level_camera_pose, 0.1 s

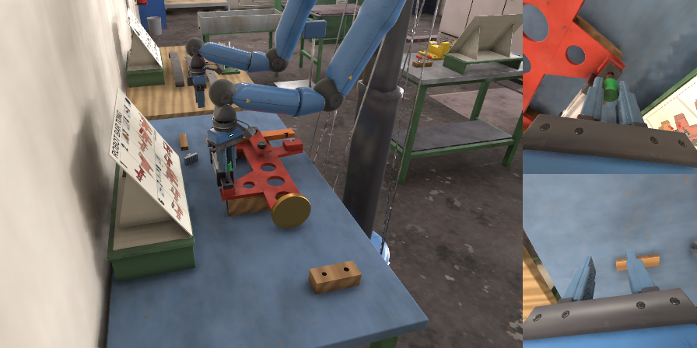R -252 614 1528, 0 100 0, 29 0 -96, 46. L -99 595 989, 1 100 0, -73 1 -68, 22. Base. Camera 765, 0 54 84, 100 0 0
R437653632500600500529500404046 L475649497501600500427501432022 B500500500

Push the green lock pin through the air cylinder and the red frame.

L474650498500600500427500432000
